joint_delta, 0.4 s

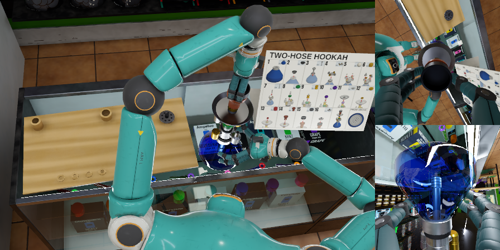R joints 62 56 -52 117 102 -36 -118, 409 31 83, 9 90 -42, -100 8 -2, 94, tips 0 -56 145, 12 61 147, -12 49 146. L joints 145 41 -97 62 -42 107 46, 414 44 379, 0 -2 -100, 99 -12 1, 48, tips 0 32 145, 12 -32 146, -12 -33 146. Torso joints 486. Base. Camera -257 95 1190, 54 6 -84, 22 -97 7

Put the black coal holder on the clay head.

R501496495498497498503485t500507501i500496501m500495500 L499504500510499495503486t500486497i500509499m500511498 B500500500
